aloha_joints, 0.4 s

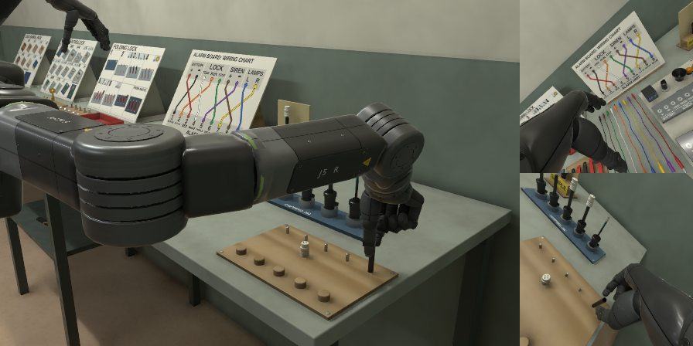R joints 92 90 -82 81 112 -59 -30, 465 -558 857, -2 8 -100, 96 29 0, 10, tips 15 29 124, 15 64 125, 6 43 74, -10 40 66, -22 39 59. L joints 114 71 -57 108 87 -104 35, 438 360 1105, 0 0 -100, -100 0 0, 96, tips 15 12 123, 21 -106 124, 4 -106 125, -13 -107 122, -28 -104 102. Torso joints 181. Base. Camera -113 -926 1197, 64 70 -32, 74 -68 0
[1.986, 1.241, -0.987, 1.892, 1.515, -1.807, 0.607, 1.00, 0.015, 0.012, 0.123, 0.021, -0.106, 0.124, 0.004, -0.106, 0.125, -0.013, -0.107, 0.122, -0.028, -0.104, 0.102, 1.599, 1.572, -1.436, 1.413, 1.960, -1.026, -0.531, 0.11, 0.015, 0.029, 0.124, 0.015, 0.064, 0.125, 0.006, 0.043, 0.074, -0.010, 0.040, 0.066, -0.022, 0.039, 0.059, 0.181, 0.000, 0.000, 0.000]

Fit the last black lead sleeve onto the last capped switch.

[1.986, 1.241, -0.987, 1.892, 1.515, -1.807, 0.607, 1.00, 0.015, 0.012, 0.123, 0.021, -0.106, 0.124, 0.004, -0.106, 0.125, -0.013, -0.107, 0.122, -0.028, -0.104, 0.102, 1.599, 1.567, -1.435, 1.412, 1.958, -1.026, -0.527, 0.11, 0.015, 0.028, 0.124, 0.015, 0.065, 0.125, 0.006, 0.044, 0.073, -0.011, 0.040, 0.066, -0.021, 0.039, 0.059, 0.181, 0.000, 0.000, 0.000]
